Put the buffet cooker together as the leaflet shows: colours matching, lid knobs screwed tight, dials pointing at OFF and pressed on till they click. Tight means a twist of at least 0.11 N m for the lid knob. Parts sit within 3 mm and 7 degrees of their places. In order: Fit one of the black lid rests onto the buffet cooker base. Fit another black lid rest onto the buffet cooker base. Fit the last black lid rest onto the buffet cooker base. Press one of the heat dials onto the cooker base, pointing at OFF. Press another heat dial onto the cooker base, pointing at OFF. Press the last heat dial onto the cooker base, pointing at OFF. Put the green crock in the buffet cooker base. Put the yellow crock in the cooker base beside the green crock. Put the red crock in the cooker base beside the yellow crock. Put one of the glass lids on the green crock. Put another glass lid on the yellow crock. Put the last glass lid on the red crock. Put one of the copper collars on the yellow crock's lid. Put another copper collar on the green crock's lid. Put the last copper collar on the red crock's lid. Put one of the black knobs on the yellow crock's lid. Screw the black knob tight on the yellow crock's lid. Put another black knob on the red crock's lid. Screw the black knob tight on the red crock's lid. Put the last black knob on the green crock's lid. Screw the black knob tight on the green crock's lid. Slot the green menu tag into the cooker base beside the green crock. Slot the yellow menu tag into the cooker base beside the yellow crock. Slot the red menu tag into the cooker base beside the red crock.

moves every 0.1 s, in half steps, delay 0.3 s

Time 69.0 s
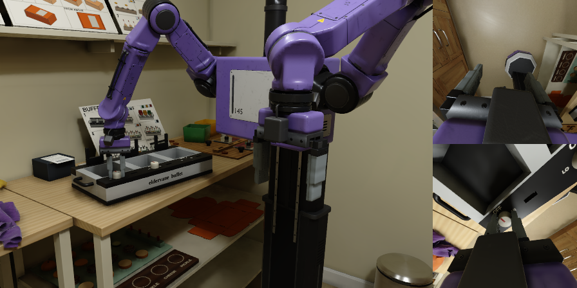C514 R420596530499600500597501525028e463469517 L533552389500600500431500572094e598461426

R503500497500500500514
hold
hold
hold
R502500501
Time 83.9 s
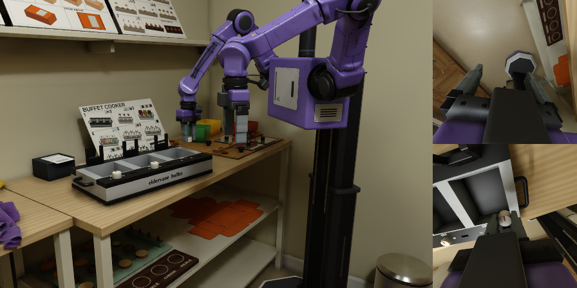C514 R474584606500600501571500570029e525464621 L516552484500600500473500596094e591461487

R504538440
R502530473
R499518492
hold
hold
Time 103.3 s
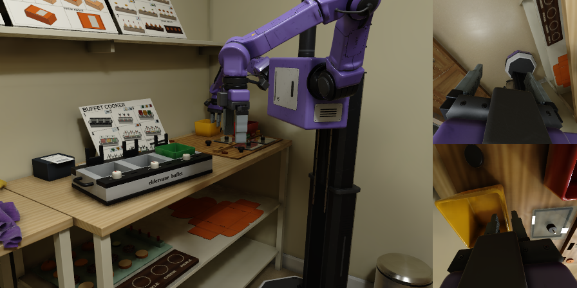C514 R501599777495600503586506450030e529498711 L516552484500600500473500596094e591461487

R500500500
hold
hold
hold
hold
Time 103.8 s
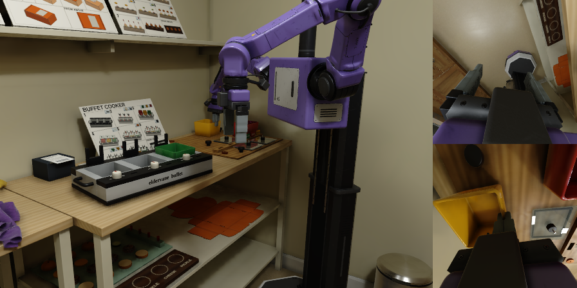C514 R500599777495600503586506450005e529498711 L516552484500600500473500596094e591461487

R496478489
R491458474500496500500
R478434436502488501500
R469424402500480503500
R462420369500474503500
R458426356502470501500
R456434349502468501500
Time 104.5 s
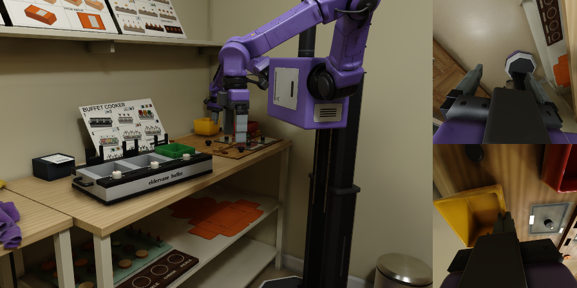C514 R498593772495600503588506453005e527487704 L515552485500600500473500596094e591461487

R454442349500468500500
R455446347499468502500
R453448346499466502500
R455450345499466502500
R453450343499466502500
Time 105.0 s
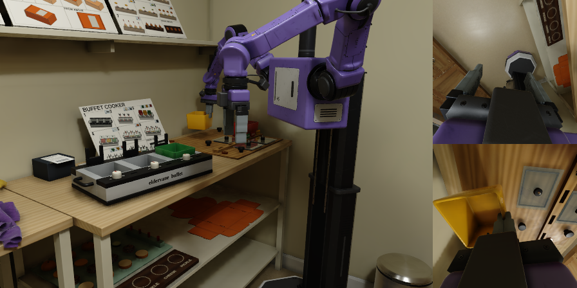C514 R490580742495600502596506473005e525468685 L516552484500600500473500596094e591461487

R453452343499466502500
R453454343500466503500
R455456345499468502500
R453456343499468502500
R453456343499468502500
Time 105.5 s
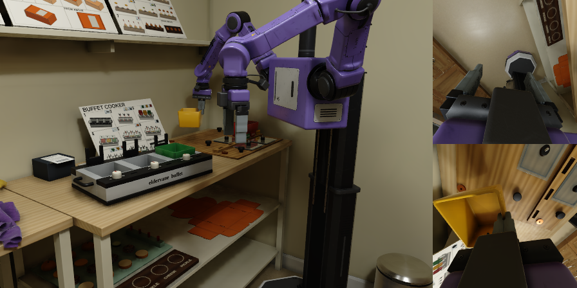C514 R480570710495600501600506497005e527457665 L516552484500600500473500596094e591461487

R453456343500466503500
R453458343500466503500
R452460342499466502500
R452462342497466503500
R452466342497466503500
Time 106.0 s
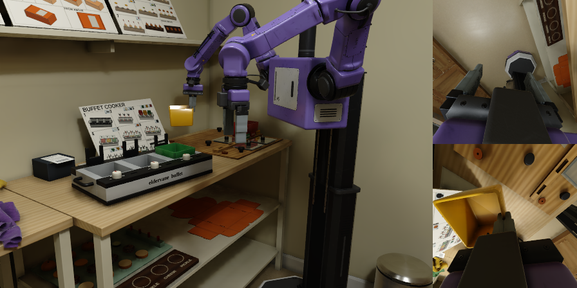C514 R470562678495600500598505520005e531453648 L515552484500600500473500596094e591461487

R452470342497466503500
R451474339499466502500
R450480338497466503500
R451486336497466503500
R451496336497466503500
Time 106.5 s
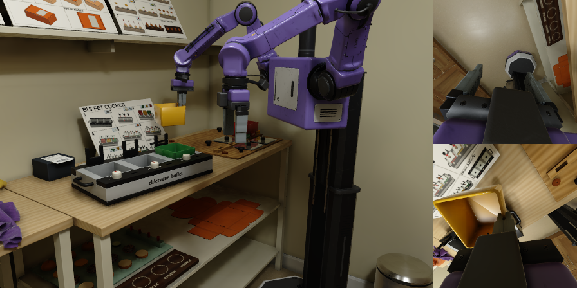C514 R460556646495600498590505543005e532455636 L516552484500600500473500596094e591461487

R451508339497466503500
R453526343497466503500e449552461
R455546353497470503500e442562466
R461576374497478503500e435572471
R469600402e436578476
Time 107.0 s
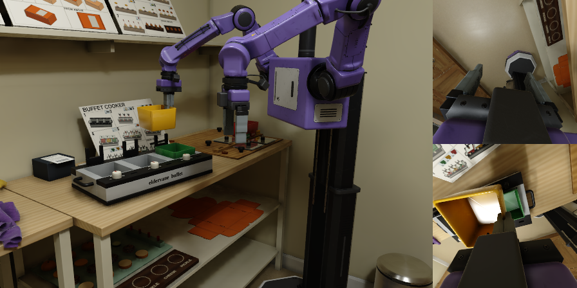C514 R450555613496600497577504564005e525463625 L516552484500600500473500596094e591461487

R481602439497494503500
R491586468
R498552487
R500522494
R500502497
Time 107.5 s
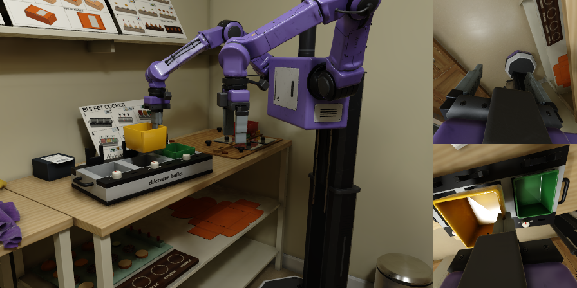C514 R443573591497600498568504573005e513478619 L515552484500600500473500596094e591460487

hold
hold
R500496500496500502500
hold
hold
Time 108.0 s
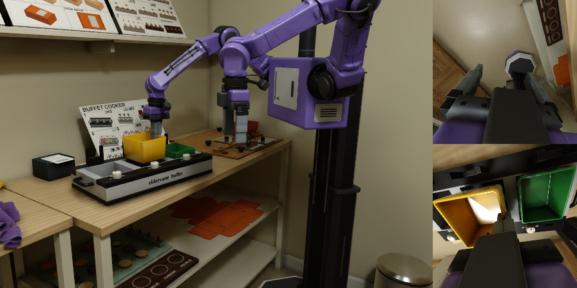C514 R443579590496600497568505573005e512479619 L516552484500600500473500596094e591460487

hold
R497524500
R496552499497502503500
R497572500
R497572500
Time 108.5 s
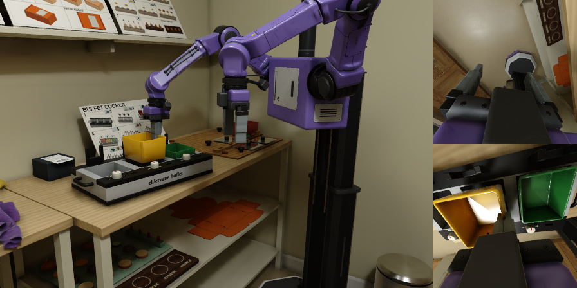C514 R443579590496600496568506573005e512479619 L516552484500600500473500596094e591460487

R500564500
R500554500
R501532498
R502514501
hold
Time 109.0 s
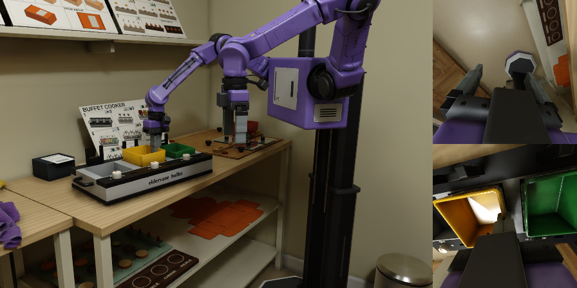C514 R442594590496600495569507572005e507488618 L515552484500600500473500596094e591460487

hold
R500500500500500500514
R500500500500500500512
hold
hold
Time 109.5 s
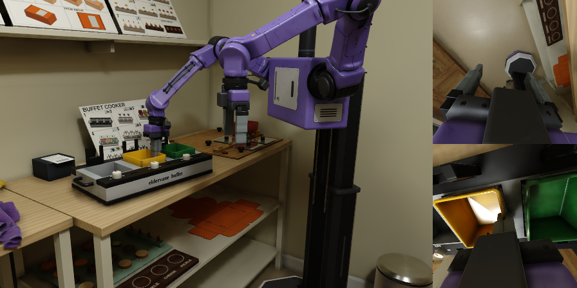C514 R442596591495600495569507572019e507489618 L516552484500600500473500596094e591460487

hold
hold
R502480501
R503458503
R504434514
R511422533500504500500
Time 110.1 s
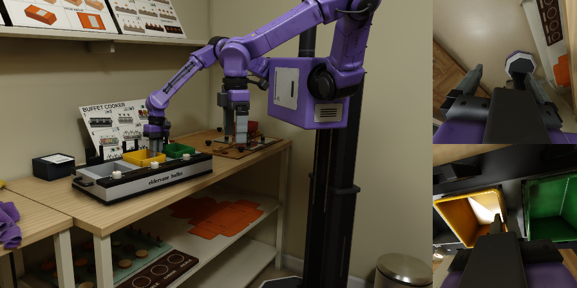C514 R443596591495600495569507573017e507489618 L516552484500600500473500596094e591461487

R519424572500512500500
R531434608500520500500
R540450637501526498500
R546462648501530498505
R551474652501532498500
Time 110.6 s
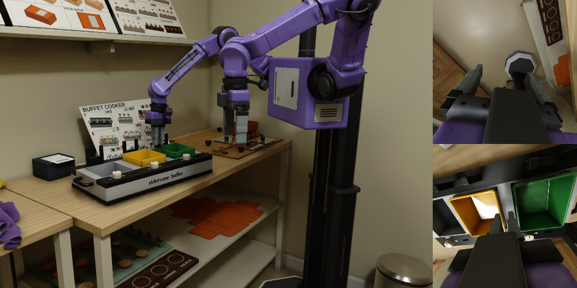C514 R445582600494600495572507569017e512476623 L516552484500600500473500596094e591461487

R554482652501532498504
R558488653501532498500
R562490651501532498500
R565494651501532498500
R569496650500532497503
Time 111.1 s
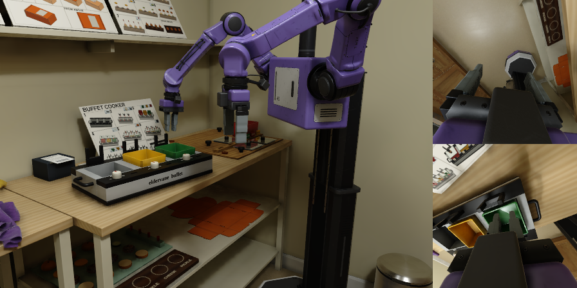C514 R455576631493600497585507552021e519463636 L516552484500600500473500596094e591461487

R572498649500532497500
R574500646500532500500
R577502646501532498500
R580504643501532498503
R583504643501532498500
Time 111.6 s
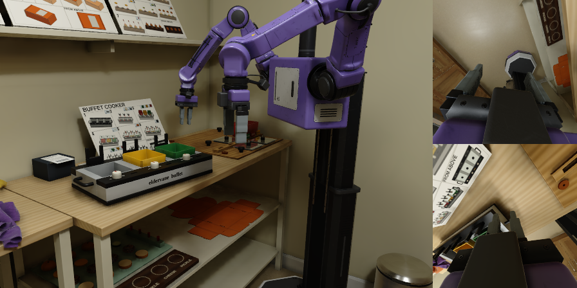C514 R469574662493600498595507531024e526456651 L516552484500600500473500596094e591461487

R584504641501532498500
R588506640501532498500
R591506637503532500503
R595508635501532498500e514504539
R596508633501532498500e496510526
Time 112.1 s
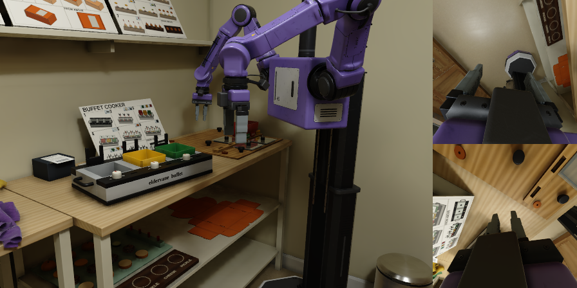C514 R486575691493600499599507509027e533454665 L516552484500600500473500596094e591461487

R599508633501532498500e479516519
R600506632503532500500e470522522
R603506629503532500500e464530527
R606508628503532500500e468536541
R608508625501532498500e471542552
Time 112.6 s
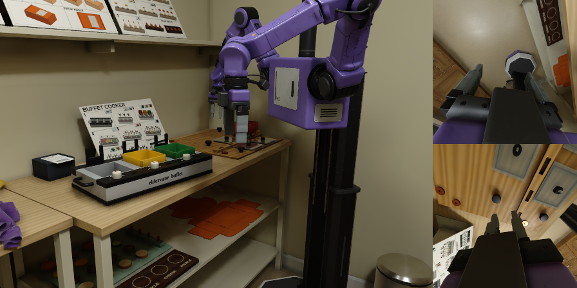C514 R506577718493600500599507486030e534456673 L516552484500600500473500596094e591461487

R610510624501532498500e487542568
R612512621501532498500e491548572
R615514618503532500500e503552579
R618516615501532498500e500562579
R616518611501530498500e509568582
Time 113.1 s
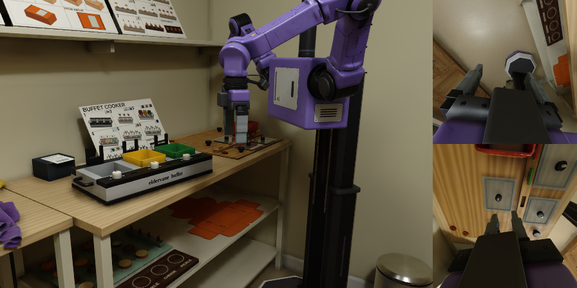C514 R528579744493600501593507464030e529464684 L516552484500600500473500596094e591460487

R612524602501526498500e507576580
R602532590503520500500e518574577
R576540565
R544544538
R518534516
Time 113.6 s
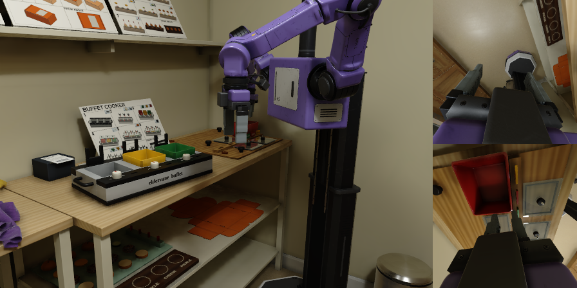C514 R552583766494600502584506446030e531478701 L516552484500600500473500596094e591461487

hold
R500506500501500498500
hold
hold
hold
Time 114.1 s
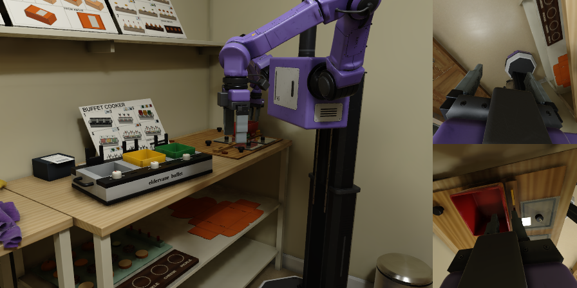C514 R557589771494600504583507444030e534484707 L516552484500600500473500596094e591460487

R498520499
R498540496
R498552496
R501548498
R500532500
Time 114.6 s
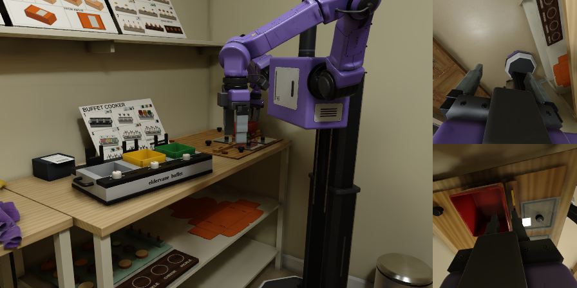C514 R557592770494600504583507444030e534485708 L516552484500600500473500596094e591460487

hold
hold
hold
R500500500500502500470
hold
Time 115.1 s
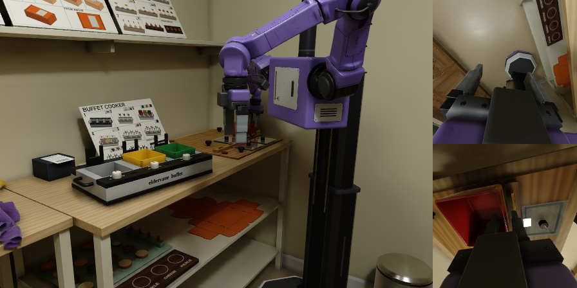C514 R557598770494600504583507444030e535488710 L516552484500600500473500596094e591460487

hold
hold
R500500500500500500500
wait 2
R500478500
R500450500
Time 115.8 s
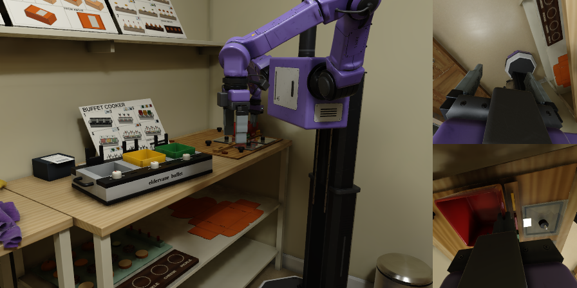C514 R557598770495600504582506444005e535489710 L516552484500600500473500596094e591460487

R502406501
R500374500
R500374497
R500396497
R500438500
R500470503
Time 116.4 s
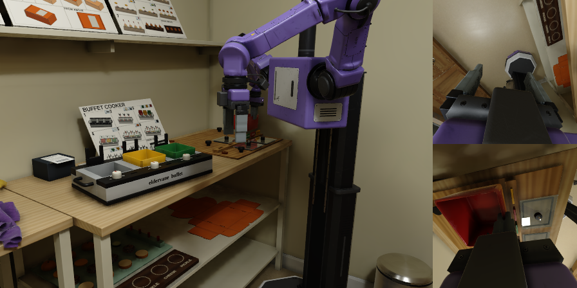C514 R557581770495600503582506444005e533480704 L516552485500600500473500596094e591460487

hold
hold
hold
hold
R500494497503500503500
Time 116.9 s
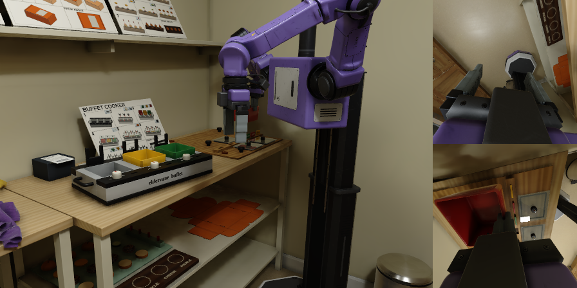C514 R557574771496600503582505443005e532477701 L516552485500600500473500596094e591460487

B500500501
B500500507
B500500520
B500500535
R497494495 L502502494 B500500549
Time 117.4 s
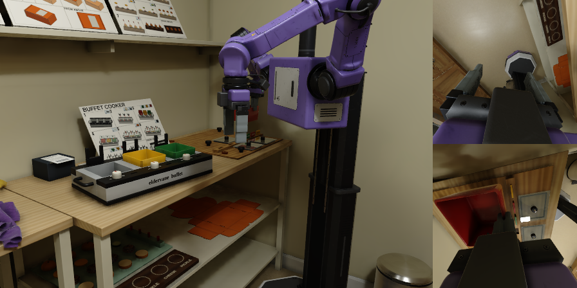C514 R556574770495600504582506444005e532476701 L516552484500600500473500596094e592460487

R497494495 B500500560
B500500569
R497494497502498501500 L503500497 B500500575
B500500578
L504500498 B500500579
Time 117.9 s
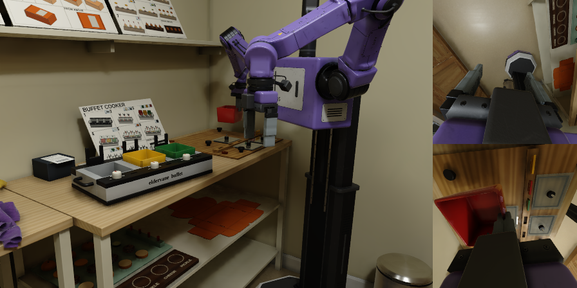C514 R526574760495600503591506459005e514476687 L537552471500600500456500590094e611460487

B500500576
R501496498 B500500570
L501500498 B500500561
B500500550
R503496503 B500500537
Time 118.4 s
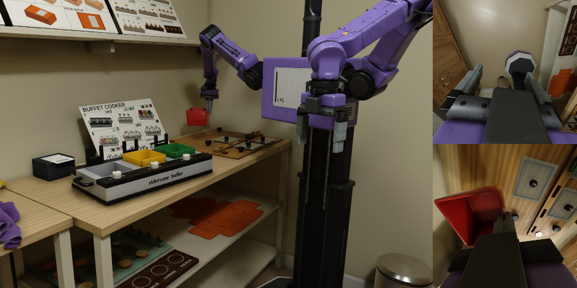C514 R484574734494600501599506486005e493476661 L573552459500600500434500575094e640460495

L499500502 B500500523
R503496503500502503500 L497500500
R503496503
hold
hold
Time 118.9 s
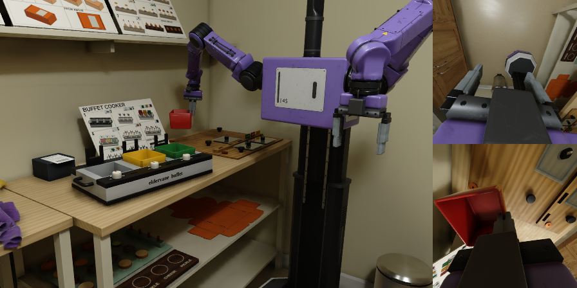C514 R469574719494600501600506498005e486476648 L589552457500600500425500566094e652460500

hold
hold
R506478484
R509462465500496503500
R512448425500490503500
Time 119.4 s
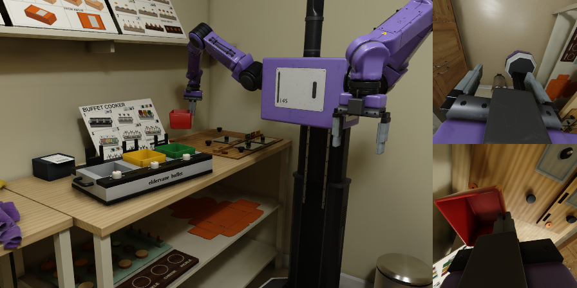C514 R470574720494600501600506497005e486476649 L589552457500600500425500567094e651460500

R512444389500484503500
R504448358499480502500
R494454344499478502500
R480464343499476502500e536462370
R470470345499476502500e539474372
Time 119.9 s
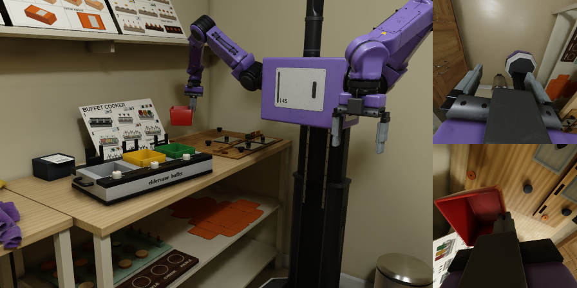C514 R471566705493600501600507504005e490467634 L589552457500600500425500567094e651460500

R456474349499476502500e542482381
R448474349499476502500e547488393
R439474350499476502500e550494406
R435476352499476502500
R431478353499476502500
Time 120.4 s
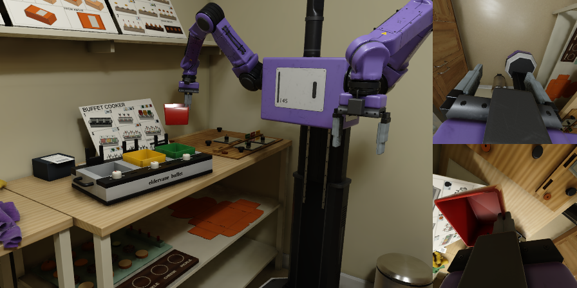C514 R464560673493600500598507521005e498461608 L589552457500600500425500567094e651460500

R428478354499476502500
R427480355499476502500e531512442
R426480354497476503500e526516448
R428484354497476503500e519518456
R430486352497474503500e514520462
